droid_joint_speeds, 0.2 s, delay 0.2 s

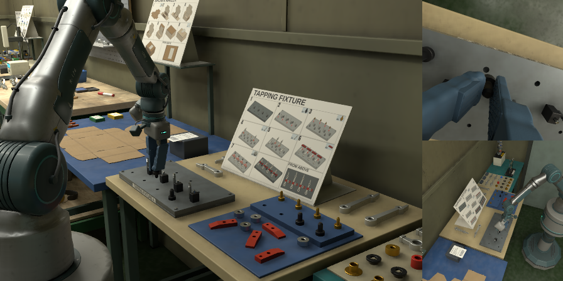R joints -34 40 94 4 44 37, 520 350 86, 1 6 -100, 10 99 6, 11. Torso joints 225. Base. Camera -197 -820 560, 60 75 -28, 78 -63 -3

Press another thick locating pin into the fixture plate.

[0.02, 0.10, 0.01, 0.07, -0.11, -0.07, 1.00, 0.000, 0.000, 0.000, 0.00]
